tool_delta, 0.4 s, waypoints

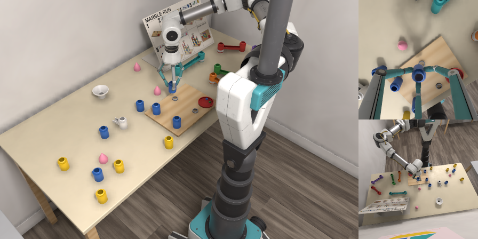R -33 1009 1215, 0 100 0, 94 0 -34, 30, tips 0 -21 198, 20 11 199, -18 11 198. Base. Camera 1873, 0 71 70, 100 0 0

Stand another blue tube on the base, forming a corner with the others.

R511519531499500500485t500511497i479489492m519493493 B500500500
